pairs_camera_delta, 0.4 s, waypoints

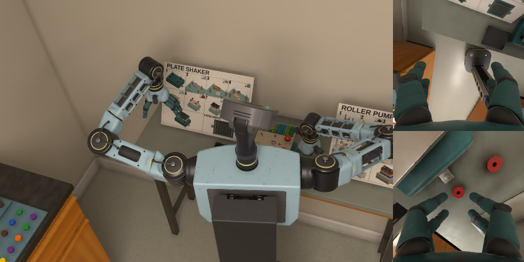R 461 118 1960, 12 65 75, 85 -45 26, 38, tips 18 -27 131, 19 27 131, -19 27 131, -19 -27 131. L -131 -73 1819, 12 66 75, 98 1 -17, 112, tips 19 66 131, 19 -66 131, -19 -66 131, -19 66 131. Base. Camera 1638, -12 -65 -75

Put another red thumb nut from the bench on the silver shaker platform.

R: position x=+3 y=+16 z=+16 grip=-1 index index_x=+0 index_y=+0 index_z=+0 middle middle_x=+0 middle_y=+0 middle_z=+0 ring ring_x=+0 ring_y=+0 ring_z=+0 | L: position x=+0 y=+0 z=+0 | base forward=+0 left=+0 turn_left=+0.0
